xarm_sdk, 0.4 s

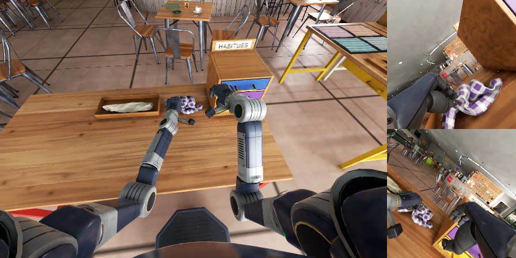R 554 -143 222, 42 8 -91, 89 16 43, 49, tips 14 15 125, 21 78 125, 4 79 126, -13 80 122, -27 82 109. L 709 16 61, 64 -10 -76, -75 13 -65, 0, tips 14 -40 125, 22 -51 126, 2 -50 126, -13 -47 121, -28 -49 109. Base. Head -6 54. Camera 106 -7 662, 58 -6 -81, -10 -100 0
right.set_servo_cartesian([553.9, -143.3, 222.0, 154.8, -0.1, 100.2])
right.set_gripper_position(431)
right.move_thumb(14.4, 15.0, 124.6)
right.move_index(21.4, 78.4, 125.1)
right.move_middle(4.3, 79.0, 125.6)
right.move_ring(-12.8, 79.8, 121.8)
right.move_little(-27.2, 82.0, 109.0)
left.set_servo_cartesian([708.9, 15.8, 60.7, -139.6, 0.3, -99.6])
left.set_gripper_position(0)
left.move_thumb(14.4, -40.3, 125.1)
left.move_index(21.9, -51.5, 126.0)
left.move_middle(2.2, -50.2, 126.2)
left.move_ring(-12.6, -47.0, 121.2)
left.move_little(-28.0, -49.0, 109.3)
base.move(0.0, 0.0, 0.0)
head.move(-5.6, 54.4)

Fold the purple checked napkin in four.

right.set_gripper_position(434)
right.move_thumb(14.5, 14.8, 124.6)
right.move_index(21.3, 77.9, 125.1)
right.move_middle(4.3, 78.6, 125.6)
right.move_ring(-12.7, 79.3, 121.9)
right.move_little(-27.2, 81.8, 109.0)
left.set_servo_cartesian([707.7, 14.6, 61.0, -139.7, 0.1, -100.1])
left.move_thumb(18.6, -74.2, 108.5)
left.move_index(18.9, -31.6, 117.0)
left.move_middle(4.9, -40.0, 120.7)
left.move_ring(-12.6, -47.3, 121.1)
left.move_little(-27.8, -49.8, 109.3)
base.move(0.0, -0.2, 0.0)
